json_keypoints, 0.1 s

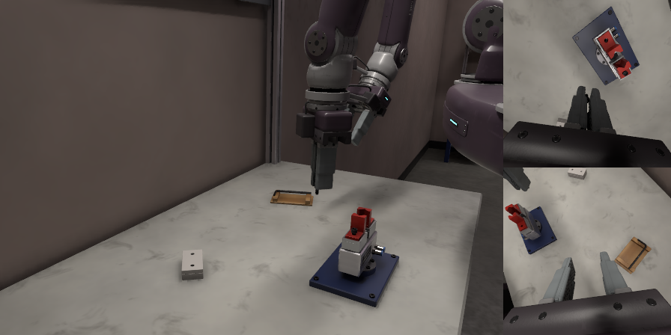R 329 -192 188, 33 51 -79, 84 -54 1, 41. L 339 59 162, 1 1 -100, -54 84 0, 9. Base. Camera 238 702 378, 32 -90 -29, -94 -33 0
{"right": {"points": [288.7, -253.2, 282.6, 302.9, -175.3, 187.4, 354.2, -207.8, 187.8]}, "left": {"points": [337.6, 58.1, 281.6, 330.9, 71.2, 161.6, 346.4, 47.1, 161.5]}, "base": [0.0, 0.0, 0.000]}

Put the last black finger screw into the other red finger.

{"right": {"points": [288.4, -253.3, 282.7, 302.7, -175.4, 187.5, 354.0, -208.0, 188.0]}, "left": {"points": [289.0, 39.2, 284.0, 280.4, 45.9, 164.1, 296.7, 34.4, 164.0]}}
